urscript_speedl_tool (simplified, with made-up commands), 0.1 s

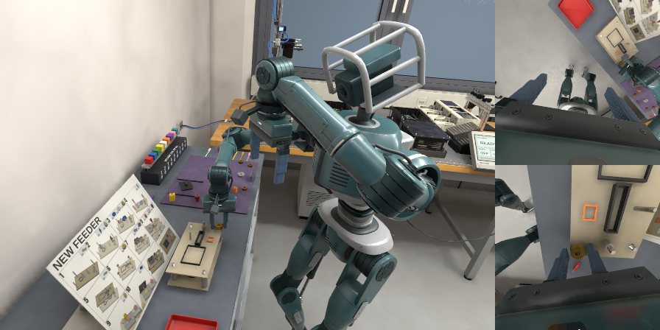R -65 740 887, 0 100 1, -99 0 -15, 34. L 61 348 633, 0 100 0, -41 0 91, 110. Base. Camera 824, 3 48 88, 100 -5 0

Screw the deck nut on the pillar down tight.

right: speedl(in_tool([0.000, 0.000, 0.000, 0.00, 0.00, 0.00]), a=5)
right: rq_move(187)
left: speedl(in_tool([0.000, 0.000, 0.000, 0.00, 0.00, 0.00]), a=5)
left: rq_move(0)
set_base([0.000, 0.000, 0.00])
